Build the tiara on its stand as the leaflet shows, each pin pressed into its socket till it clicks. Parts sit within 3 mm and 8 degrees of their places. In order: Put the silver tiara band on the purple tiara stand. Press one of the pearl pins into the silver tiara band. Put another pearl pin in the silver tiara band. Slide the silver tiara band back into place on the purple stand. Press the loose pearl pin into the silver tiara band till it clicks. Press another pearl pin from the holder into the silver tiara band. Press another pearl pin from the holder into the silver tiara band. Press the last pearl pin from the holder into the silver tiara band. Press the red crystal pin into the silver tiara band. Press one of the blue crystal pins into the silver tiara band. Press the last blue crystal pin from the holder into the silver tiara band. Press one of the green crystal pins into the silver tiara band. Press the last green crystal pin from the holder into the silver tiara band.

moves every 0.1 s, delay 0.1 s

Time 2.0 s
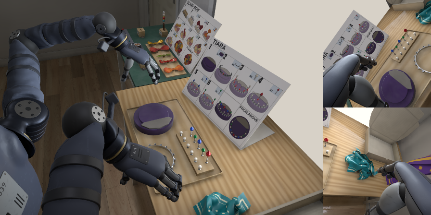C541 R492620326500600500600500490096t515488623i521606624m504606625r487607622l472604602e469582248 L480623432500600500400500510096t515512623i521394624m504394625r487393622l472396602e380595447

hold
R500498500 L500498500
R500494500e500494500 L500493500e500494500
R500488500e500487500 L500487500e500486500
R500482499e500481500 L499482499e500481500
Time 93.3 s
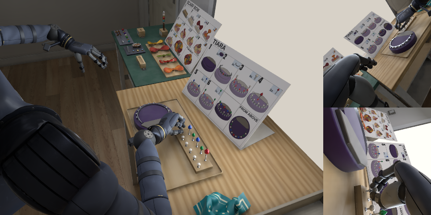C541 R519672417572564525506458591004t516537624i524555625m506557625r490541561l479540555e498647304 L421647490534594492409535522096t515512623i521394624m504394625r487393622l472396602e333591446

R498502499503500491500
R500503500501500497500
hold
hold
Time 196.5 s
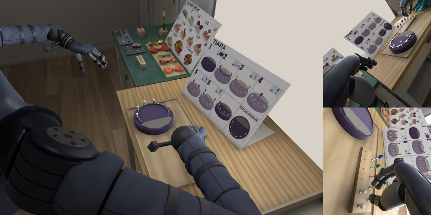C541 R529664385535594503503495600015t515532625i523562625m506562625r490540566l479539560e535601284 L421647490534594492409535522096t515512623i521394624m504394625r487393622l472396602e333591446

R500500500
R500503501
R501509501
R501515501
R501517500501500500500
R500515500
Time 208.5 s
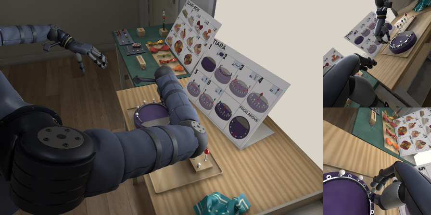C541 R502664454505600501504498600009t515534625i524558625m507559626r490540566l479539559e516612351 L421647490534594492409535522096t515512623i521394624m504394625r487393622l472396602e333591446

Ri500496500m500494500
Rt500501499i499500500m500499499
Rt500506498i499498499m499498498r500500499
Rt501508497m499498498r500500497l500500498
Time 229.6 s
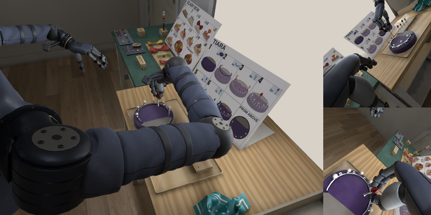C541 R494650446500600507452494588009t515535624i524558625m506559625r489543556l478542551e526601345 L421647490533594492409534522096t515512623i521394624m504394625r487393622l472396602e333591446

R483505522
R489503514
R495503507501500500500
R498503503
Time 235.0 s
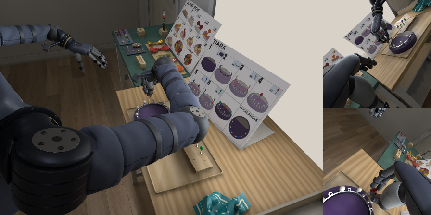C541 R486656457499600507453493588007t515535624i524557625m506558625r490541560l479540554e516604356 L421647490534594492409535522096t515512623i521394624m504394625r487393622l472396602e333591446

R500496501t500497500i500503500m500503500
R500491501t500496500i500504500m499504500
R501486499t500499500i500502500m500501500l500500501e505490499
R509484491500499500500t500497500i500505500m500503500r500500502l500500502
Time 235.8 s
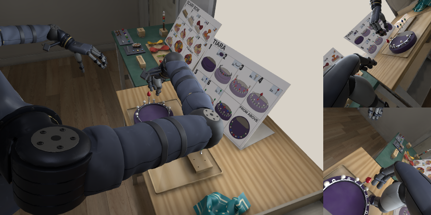C541 R495649448500600507450494586020t515529624i524564625m506564625r490540564l479539558e523601349 L421647490534594492409535522096t515512623i521394624m504394625r487393622l472396602e333591446

R535507465499495500500e518501467
R534509465499495499500
R535510466499496499500
R535511467499496500500
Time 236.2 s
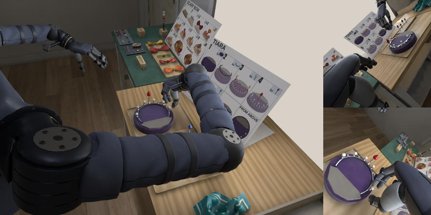C541 R511652433501600506443495582020t515529624i524565625m507564625r490540566l478539559e531602334 L421647490534594492409535522096t515512623i521394624m504394625r487393622l472396602e333591446

R534510468499496500500
R529509473499496500500
R523508478499497500500
R516505484e504497488
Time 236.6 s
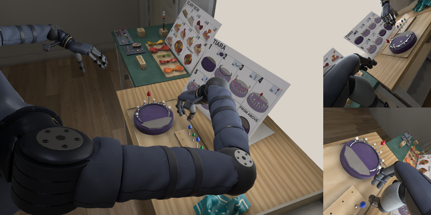C541 R524657420500600505439496579020t515529624i524565625m507564625r490540566l478539559e535604323 L421647490534594492409535522096t515512623i521394624m504394625r487393622l472396602e333591446

R509503490500499499500
R504501495500499499500
hold
hold
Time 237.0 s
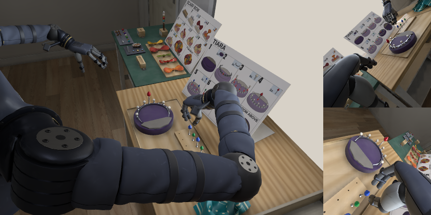C541 R528658416501600505438497578020t515529624i524565625m507564625r490540566l478539559e536603319 L421647490534594492409535522096t515512623i521394624m504394625r487393622l472396602e333591446

hold
R500505500
R500511500
R500515500
R500515501
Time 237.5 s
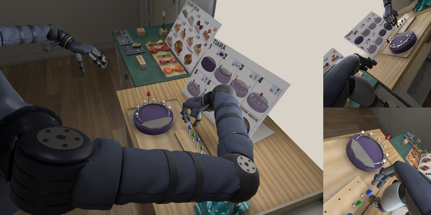C541 R528661416501600505438497578020t515529624i524565625m507564625r490540566l478539559e535604319 L421647490534594492409535522096t515512623i521394624m504394625r487393622l472396602e333591446

R500513501
R500509500
R500504499500501500500
hold
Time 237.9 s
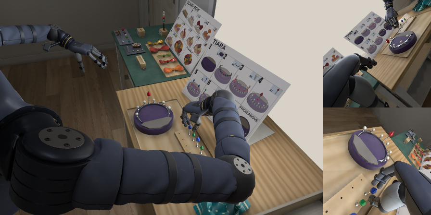C541 R528666416501600505438497578020t515529624i524565625m507564625r490540566l478539559e534607320 L421647490534594492409535522096t515512623i521394624m504394625r487393622l472396602e333591446

hold
R500500500
Rt500504500i500495500m500496500
hold
R500500500t500504500i500495500m500496500
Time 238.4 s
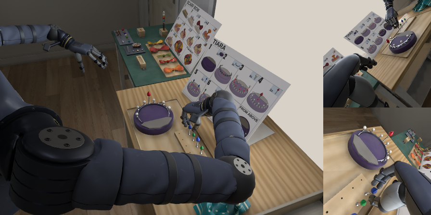C541 R528666416501600505438497579017t515531624i524562626m507562625r490540566l478539559e534607319 L421647490534594492409535522096t515512623i521394624m504394625r487393622l472396602e333591446

Rt500504500i500496500m500496500
Rt500502500i500499500m500499500
Rt500504499i500497499m500499500
Rt501508497i499495498m500497498r500500497l501500498
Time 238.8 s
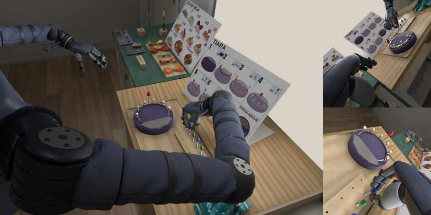C541 R528666416501600505438497579010t515534624i524559626m507559625r490540566l478539559e534607319 L421647490534594492409535522096t515512623i521394624m504394625r487393622l472396602e333591446

Rt501507498m499497499
Rt501507498m499496499r500500497l501501497
Ri499495499r500500497
Rm500497499l500500498
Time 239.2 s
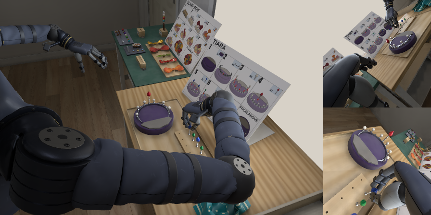C541 R528666416501600505438497578007t515535624i524558625m506558625r490540563l479540556e534607319 L421647490534594492409535522096t515512623i521394624m504394625r487393622l472396602e333591446

Rt501508498r500500497l500500498
Ri499495498l500500498
R500496500t501509498m500497499r500501497l500501498
R500490500i499494498r500501497l500501498
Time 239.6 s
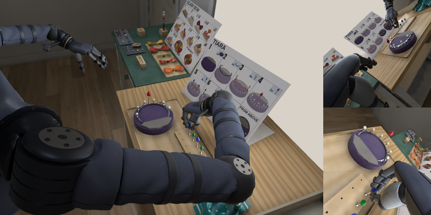C541 R528666416501600505438497578007t515535624i524557625m506558625r490540560l479540554e534607319 L421647490534594492409535522096t515512623i521394624m504394625r487393622l472396602e333591446

R494485504l500501498
R482482512
R470483520m500496498r500501499l500501499
R463486525e496495523
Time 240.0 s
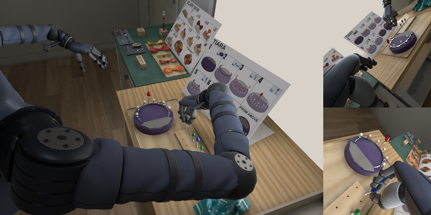C541 R523659419501600505438497579007t515536624i524557625m506558625r490541557l478541552e534605321 L421647490533594492409534522096t515512623i521394624m504394625r487393622l472396602e333591446

R460489528
R459490529t500508498i499496499m500497499r500501499
R458491528
R457493528501500500500e486497531
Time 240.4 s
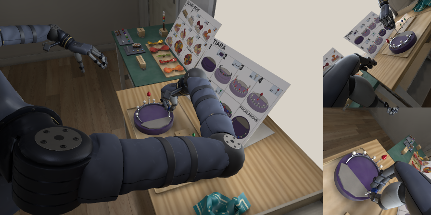C541 R505655432501600505438497578007t515536624i524557626m506558625r490542556l478542551e532603332 L421647490533594492409535522096t515512623i521394624m504394625r487393622l472396602e333591446

R457495528t500506498m500497499
R458497528t500504499i499497499m500498499r500500501l500499501
R462498525t500503499m500499499r500500502l501499502
R468500521t500502499i500498499r500499503l501499503
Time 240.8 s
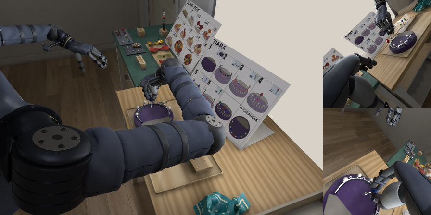C541 R487653444501600505438496578007t515535624i524557626m506558625r490542557l478541552e524603346 L421647490534594492409535522096t515512623i521394624m504394625r487393622l472396602e333591446

R477503516501499500500m500499500r500499503
R485504510t501505498r500499503l500499502
R492505504t501509498i499496499m500496499r500500501e496500505
R498504501t501509497i499495498r500501498l500501498
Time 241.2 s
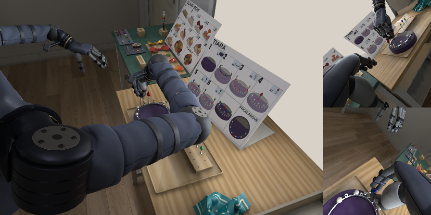C541 R478654451501600505437496578008t515535624i524557625m506559625r490541560l479540555e518604355 L421647490534594492409535522096t515512623i521394624m504394625r487393622l472396602e333591446

R500502500i499494498m500495497l500501498
R500502500t501509497r500501497l500501498
Rm500495498l500501498
Rr499501498
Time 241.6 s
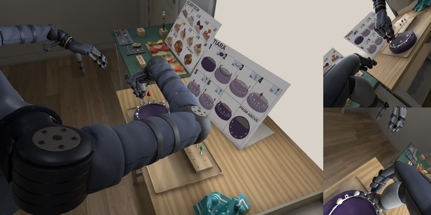C541 R477655451501600506437496578006t515536624i524556625m506558624r490542558l478541552e517604355 L421647490534594492409535522096t515512623i521394624m504394625r487393622l472396602e333591446

hold
hold
R499502498501501499500
R499505498502500498500
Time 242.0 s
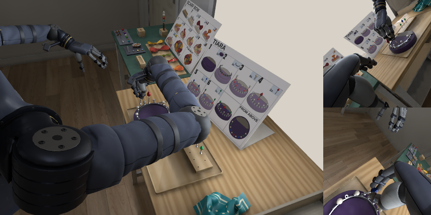C541 R477655451501600506438496578006t515536624i524556625m507558625r490543556l478542551e517604355 L421647490534594492409535522096t515512623i521394624m504394625r487393622l472396602e333591446

R499505499501500498500
R500504500
R500504501
R500504501
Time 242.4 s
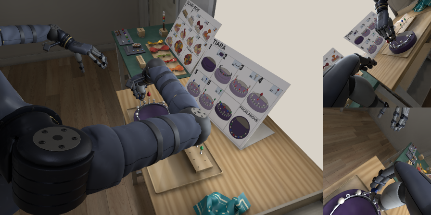C541 R477658451503600507438496578006t515536624i524556625m507558625r490543556l478542551e517604355 L421647490534594492409535522096t515512623i521394624m504394625r487393622l472396602e333591446

Rt501508498i498496499m499496498
R500502499t501507498
Rt501508498
Rt502509497i499495498
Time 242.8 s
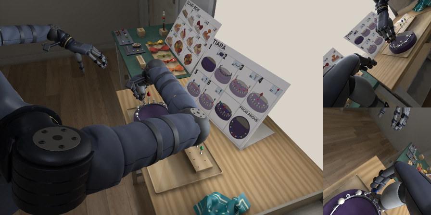C541 R477658451503600507438496578006t515535624i523557626m506557625r490543556l478542551e517605355 L421647490534594492409535522096t515512623i521394624m504394625r487393622l472396602e333591446

Rt502510497i499494498m500495498
Rt502511497
Rt501508498i499495499m500496499
R501501499t500503499i500498499m500499499
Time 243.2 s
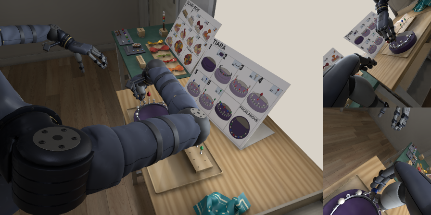C541 R477658451503600507438496578006t516536624i524557626m506557625r490543556l478542551e517605355 L421647490534594492409535522096t515512623i521394624m504394625r487393622l472396602e333591446

R501500499t500499500i500501500m500501500
R501499499t500498500i500502500m500502500
R500497500t500497500i500504500m500504500
R500497500t500497500
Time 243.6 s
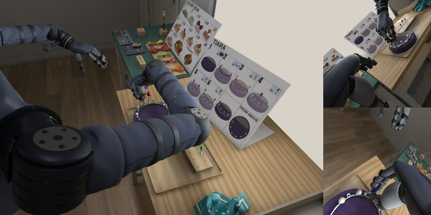C541 R477658450503600507438496578010t515534624i524558626m506559625r490543556l478542551e517605354 L421647490534594492409535522096t515512623i521394624m504394625r487393622l472396602e333591446

Rt500498500i500504500r500499501l500499501
Rr500500503l500500503
Rt500504500i500495500m501497501r500497510l501497508
hold
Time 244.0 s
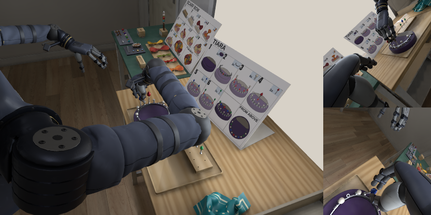C541 R477657450503600507438496578015t515532624i524562626m506562625r490542558l478541553e517605355 L421647490534594492409535522096t515512623i521394624m504394625r487393622l472396602e333591446

Rt500504500i500494499m500496500
Rt500504500i500494500m500494500
Rt499500500i500495500
Rt500499500m500500499
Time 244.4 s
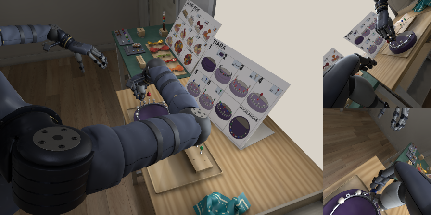C541 R477657450503600507438496578006t515535625i524555626m506557626r490540566l479539559e517604355 L421647490534594492409535522096t515512623i521394624m504394625r487393622l472396602e333591446

Rt500506498i499499499m500498498r500501499
Rt501511497i499499499r500501498l500501498
Rt501510497m500497499r500500497
Ri499497499m499496499r500500497l501500497
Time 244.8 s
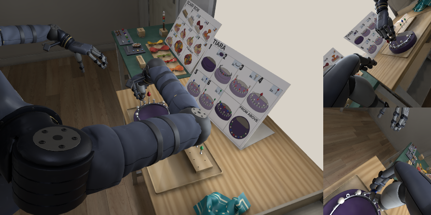C541 R477657450503600507438496578004t515536624i524554626m507557625r490541565l479539558e517604355 L421647490534594492409535522096t515512623i521394624m504394625r487393622l472396602e333591446

R499501500t501508498i499496498m499494498r500500497l501500498
R498502501t501508498i499495498r500500497l501501498
R499503500i499496498m500494497r500500497l500500498
R500504499i499497499l500500498
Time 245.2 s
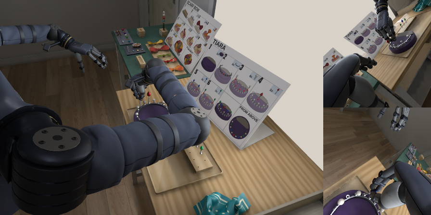C541 R477657451503600507438496578003t515537624i524553625m506557626r490540561l479540555e517605355 L421647490534594492409535522096t515512623i521394624m504394625r487393622l472396602e333591446

R500506499r500501497l500500498
R501507499t501509497l500501498
R501508499
R501508500r500501499l500501499
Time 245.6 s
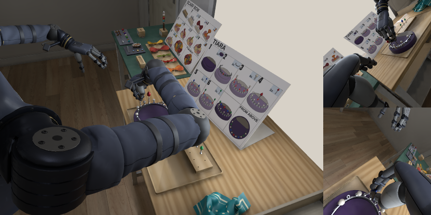C541 R476658451503600508438496578003t515537624i523553625m506557625r490541558l479540553e517605355 L421647490534594492409535522096t515512623i521394624m504394625r487393622l472396602e333591446

R501509500t500508498
R501509499
R501507499
hold
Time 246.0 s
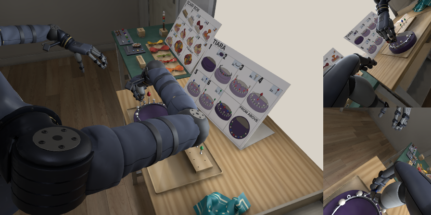C541 R476659451503600508438496578003t515537624i523553625m506557625r490542558l478541552e517606355 L421647490534594492409535522096t515512623i521394624m504394625r487393622l472396602e333591446

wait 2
R501505500t500506498i500498499m500495498
R501503500t500502499i500499499m500498499
R500500500t500499500i500501500m500501500
R500497501t500498500i500502500m500502500
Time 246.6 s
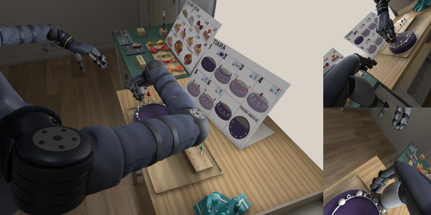C541 R477659451503600507438496578003t515537624i524553625m506557625r490542557l478541552e517606355 L421647490534594492409535522096t515512623i521394624m504394625r487393622l472396602e333591446

R500490501t500496500i500504500m500505500
R502484498t500492500i500510500m500508500r500499502l500499502
R511483490500497500500t500494500m500506500r500499505l500499504
R522486480500495500500r500499506l500499505
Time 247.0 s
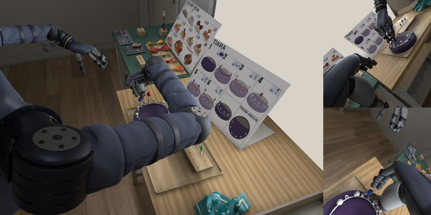C541 R477654450503600507437496578015t515532624i524560625m506563625r490541559l479541553e518604355 L421647490534594492409535522096t515512623i521394624m504394625r487393622l472396602e333591446

R533492471499493501500i500503501r500499505l500499505e523495472
R539498466499492501500r500499504
R541502464499491501500
R540504463499491501500l500500501
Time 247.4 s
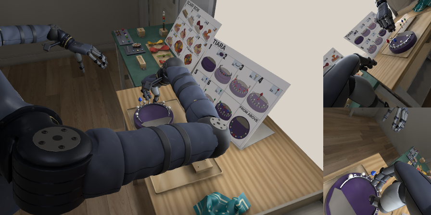C541 R492651437502600507429496571021t515529624i524565626m506565625r490540565l479539559e526602344 L421647490534594492409535522096t515512623i521394624m504394625r487393622l472396602e333591446

R540504464499491500500
R540505465499491500500e513498470
R540505464499491501500
R541505464499491501500
